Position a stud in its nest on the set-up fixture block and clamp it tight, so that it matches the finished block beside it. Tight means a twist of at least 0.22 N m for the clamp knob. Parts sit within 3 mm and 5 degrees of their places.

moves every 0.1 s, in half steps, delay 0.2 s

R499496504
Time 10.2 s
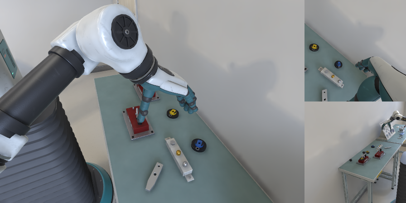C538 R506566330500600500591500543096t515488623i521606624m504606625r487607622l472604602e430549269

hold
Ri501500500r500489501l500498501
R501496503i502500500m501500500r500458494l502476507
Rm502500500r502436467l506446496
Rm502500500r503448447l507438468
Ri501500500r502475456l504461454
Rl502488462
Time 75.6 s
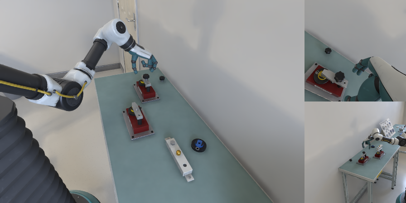C538 R490594440502600501596497529060t515509624i524584626m507585625r490540566l479539559e428577368

B544511500
B540510499
B537509499
B533508499
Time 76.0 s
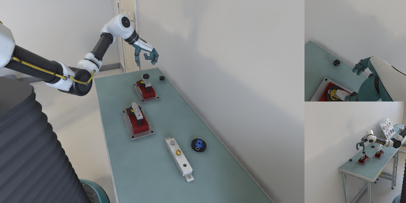C538 R492594459502600501596497529060t515509624i524584626m507585625r490540566l479539559e430577387

B528507500
B523506500
B518504500
B512503500
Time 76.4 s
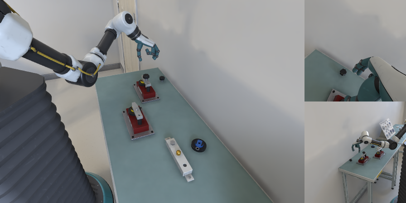C538 R493594472502600501596497529060t515509624i524584626m507585625r490540566l479539559e431577399

B506502500
hold
hold
hold
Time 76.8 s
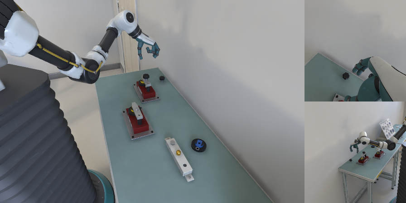C538 R494594475502600501596497529060t515509624i524584626m507585625r490540566l479539559e431577402

hold
hold
R511510502500488500500
R527524503500474500500
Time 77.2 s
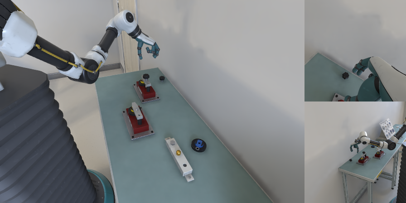C538 R494594475502600501596497529060t515509624i524584626m507585625r490540566l479539559e431577403

R539536502499464502500
R544540503499460502500
R545542504499460502500
R544544506500458500500
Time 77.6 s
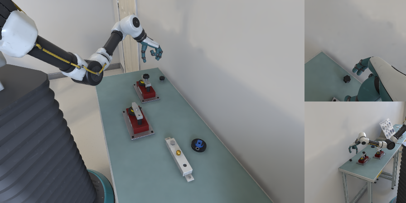C538 R501600476501600501587499548060t515509624i524584626m507585625r490540566l479539559e438578399

R543544507500458500500
R542544506500458500500
R538544504499458502500
R534544503502462501500
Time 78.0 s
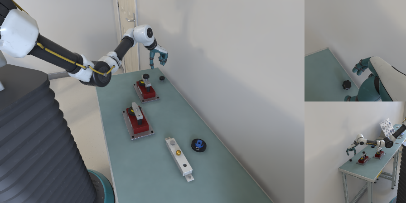C538 R510610477500600500571500571060t515509624i524584626m507585625r490540566l479539559e446576395

R522538503502472501500
R512532501500482500500
R500516500
R498504499501496498500
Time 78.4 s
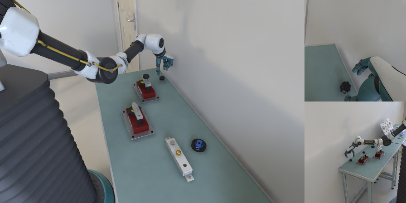C538 R515619477499600499555501584060t515509624i524584626m507585625r490540566l479539559e452573395

R497496498
hold
hold
R498514496500502500500t500512500i500489500m499488500
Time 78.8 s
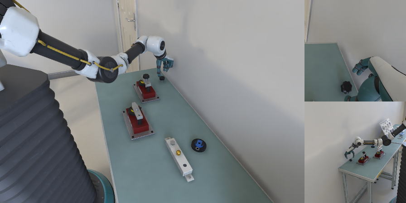C538 R515619478500600500553500585060t515509624i524584626m507585625r490540566l479539559e452573395

R497528493
R494536494t500512500i500489500m500488500
R496528495t500510500i500486500m500488500
R495520497t500509500i500486500m500488500
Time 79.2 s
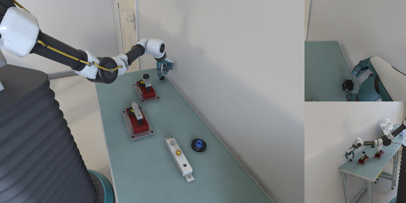C538 R515624477500600500554501584038t515520624i524574626m506573625r490540566l479539559e451573395

R497512498t500506500i500492499m500493500
R497508498t500503499m500499499
R495508497500500500500t501512497i498494498m500497498r500501498l500500498
Rt502520494i498490497m500493497r500500497
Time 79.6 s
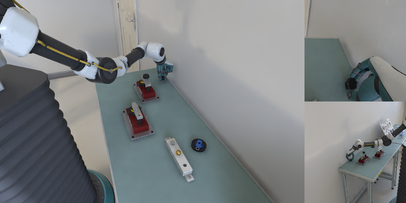C538 R515627477500600500554500584028t515523625i525566626m506566626r490540566l479539559e451573395

Rt503522494i498488497m500491497l501500497
Rt503522493i498487496m500490496r500500497
Rr500500497l501501497
Rt503522494r500500497
Rm499491497r500500497l500500498
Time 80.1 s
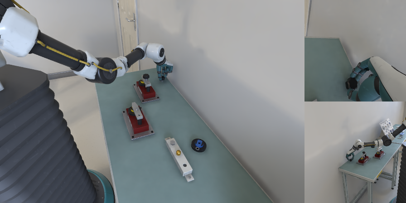C538 R515627477500600501554499584026t515525624i524565626m507565625r490540561l479540555e451573395

Rt503522494r500500497l500500498
hold
hold
R498484496r499501498l500501498
R498460496
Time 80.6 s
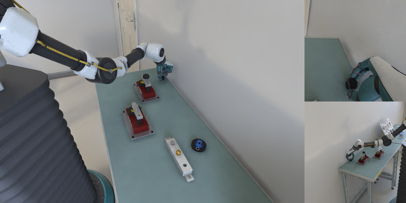C538 R515627477500600501554499584026t515524624i524565626m506565625r491540558l479540553e451573395

R498424499
R497400498r500502499l500501499
R497384498
R497378498
